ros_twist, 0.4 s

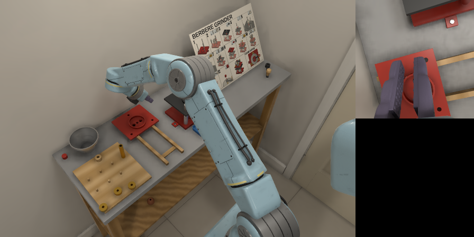R 673 -137 934, -5 -57 -82, -100 8 0, 13. Base. Camera 19 331 1705, 49 -46 -74, -69 -73 0

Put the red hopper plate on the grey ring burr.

twist: {linear: {x: 0.095, y: 0.114, z: -0.127}, angular: {x: 0.01, y: 0.00, z: 0.16}}
gripper: {position: 0.013}
cmd_vel: {linear: {x: 0.000, y: 0.000}, angular: {z: 0.000}}
